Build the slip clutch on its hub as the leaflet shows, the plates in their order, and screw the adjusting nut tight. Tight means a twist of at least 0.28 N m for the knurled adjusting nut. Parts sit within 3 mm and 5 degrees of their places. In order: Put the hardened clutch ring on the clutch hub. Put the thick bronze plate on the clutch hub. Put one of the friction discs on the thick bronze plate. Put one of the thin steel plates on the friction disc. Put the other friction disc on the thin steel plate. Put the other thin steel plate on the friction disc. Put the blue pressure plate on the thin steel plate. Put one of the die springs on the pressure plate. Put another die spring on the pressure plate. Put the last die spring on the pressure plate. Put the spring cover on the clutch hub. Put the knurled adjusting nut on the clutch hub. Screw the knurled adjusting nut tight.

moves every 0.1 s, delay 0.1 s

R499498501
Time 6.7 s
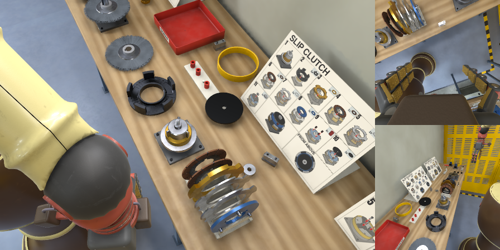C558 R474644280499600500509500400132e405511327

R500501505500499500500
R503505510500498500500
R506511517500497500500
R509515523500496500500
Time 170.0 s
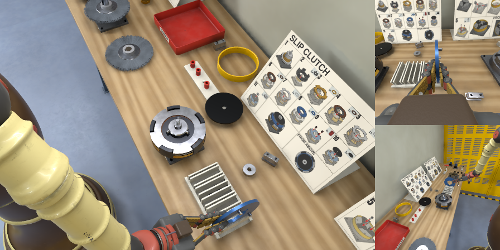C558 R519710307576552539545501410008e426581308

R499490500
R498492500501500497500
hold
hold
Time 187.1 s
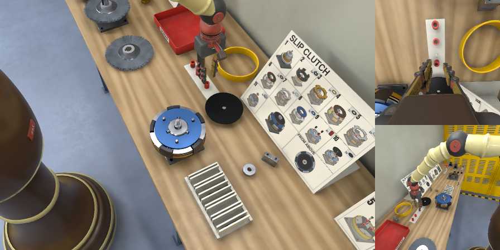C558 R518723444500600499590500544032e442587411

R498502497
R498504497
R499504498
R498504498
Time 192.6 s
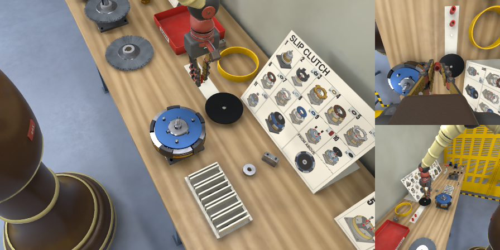C558 R508699417500600499590500544018e435554393

R485492458
R484493458
R485493458
R485494458
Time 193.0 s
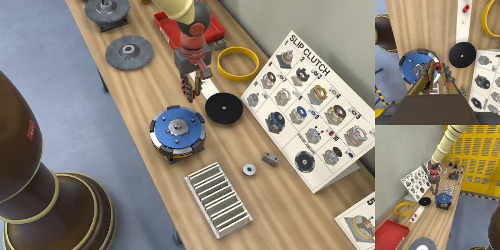C558 R502697401500600499590500544018e433549386

R485498459
R486504461
R486510464
R487515469
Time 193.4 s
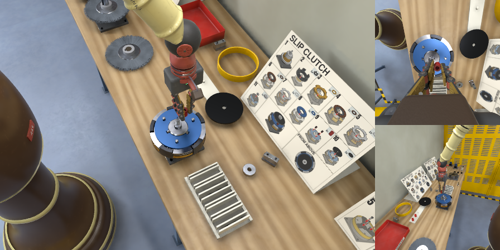C558 R496697384500600499590500544018e431545376

R490516475
R492512481
R494507487
R497502494
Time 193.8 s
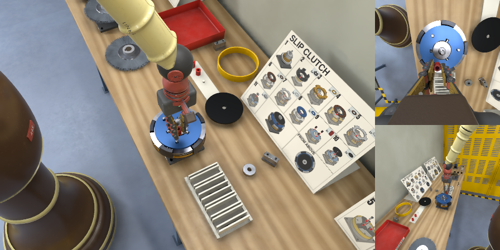C558 R491704372500600499590500544018e432548370

hold
R499498500
hold
hold
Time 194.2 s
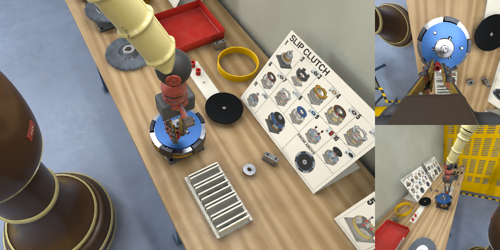C558 R491705371500600499590500544018e432548370

hold
R499499499
R498501499
R498504499
R497505499
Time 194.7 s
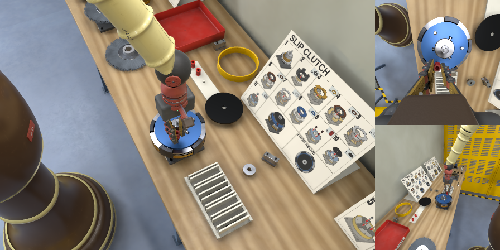C558 R491706371500600499590500544018e433548369

R497504499
R498504499
R498503499
hold
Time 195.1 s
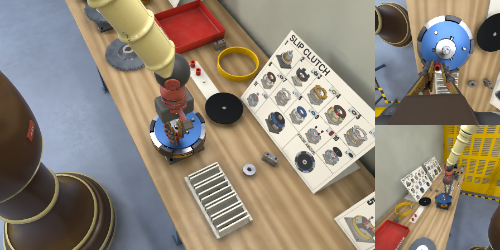C558 R490709371500600499590501544018e434550369

R499499499
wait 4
R499499500
hold
hold
hold
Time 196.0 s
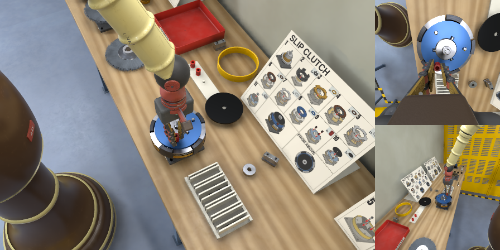C558 R490709371500600499590500544018e434550369

hold
R500499500
hold
R500500499
R499502499
R499498499
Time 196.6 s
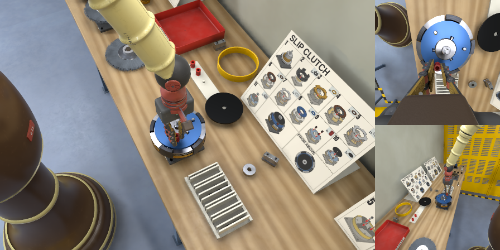C558 R491709371500600499590500544018e434551369

hold
R499497500
hold
hold
hold
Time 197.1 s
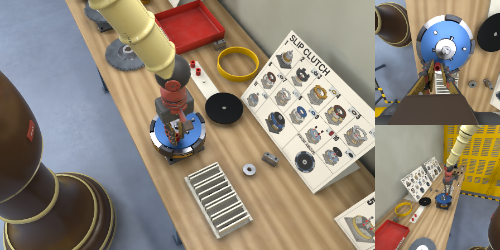C558 R490709371500600499590500544018e434550369

hold
R499499499
hold
R499500499
R499500500
R499501500
R499502500
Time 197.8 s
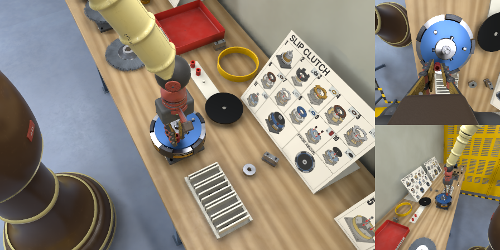C558 R491709371500600499590501544018e434551370

hold
R499503500
R499504500
R499498500
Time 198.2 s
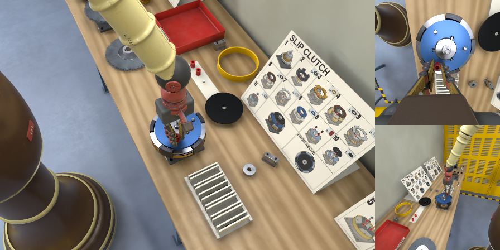C558 R491710371500600499590501544018e434551370

hold
hold
hold
hold
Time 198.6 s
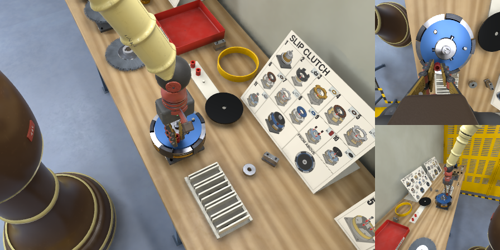C558 R491710371500600499590501544018e434551369

R499499499500500500514
R499499499500500500509
hold
hold
hold
